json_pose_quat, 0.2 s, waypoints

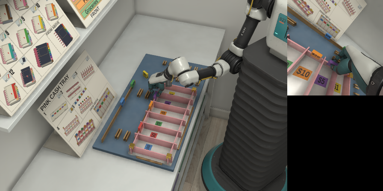R 477 -329 82, 1 -1 -100, 54 -84 2, 0, tips 16 36 124, 16 58 126, 7 45 63, -10 43 55, -22 42 51. Base. Camera 1215 637 1261, -41 -59 -70, -81 58 -2
{"arm": {"position": [0.477, -0.329, 0.082], "rotation": [0.009, 0.959, 0.283, 0.004], "gripper": 0.000, "thumb": [0.016, 0.036, 0.124], "index": [0.016, 0.058, 0.126], "middle": [0.007, 0.045, 0.063], "ring": [-0.010, 0.043, 0.055], "little": [-0.022, 0.042, 0.051]}, "base": [0.000, 0.000, 0.000]}

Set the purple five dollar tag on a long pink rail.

{"arm": {"position": [0.477, -0.329, 0.081], "gripper": 0.003, "thumb": [0.016, 0.033, 0.124], "index": [0.016, 0.061, 0.126], "middle": [0.007, 0.045, 0.062], "ring": [-0.010, 0.043, 0.056], "little": [-0.021, 0.041, 0.051]}}
